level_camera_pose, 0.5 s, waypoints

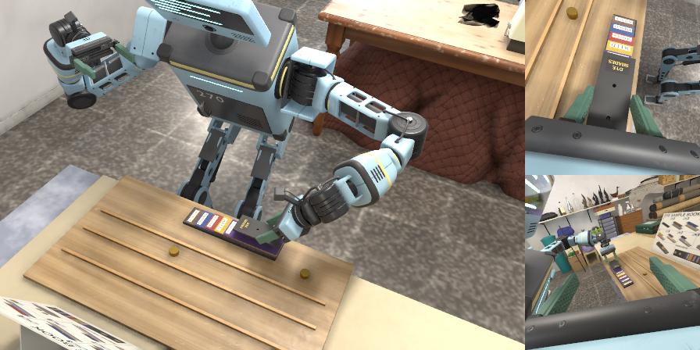R -341 643 1107, 74 7 -67, -68 4 -74, 110. L 87 894 790, -59 77 25, 40 1 92, 57. Camera 1723, 6 67 74, 100 -8 0
R415661527574507433432504426110 L522724448441577525540501592057

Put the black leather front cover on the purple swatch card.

L522726448441577525540501592047
